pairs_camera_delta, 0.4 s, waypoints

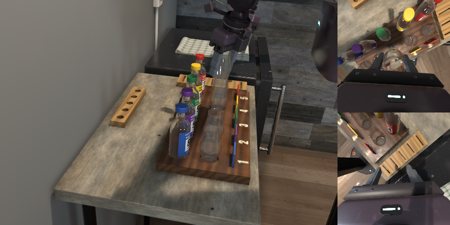R 233 -237 1246, -27 92 28, -68 -39 63, 72. L 144 -121 961, -19 78 60, 72 -30 62, 56. Base. Camera 1414, 4 -87 -49

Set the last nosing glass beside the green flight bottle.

R: position x=+0 y=+0 z=+0 | L: position x=-1 y=+74 z=+43 rotation rx=+0.4 ry=+0.3 rz=+0.0 grip=-3
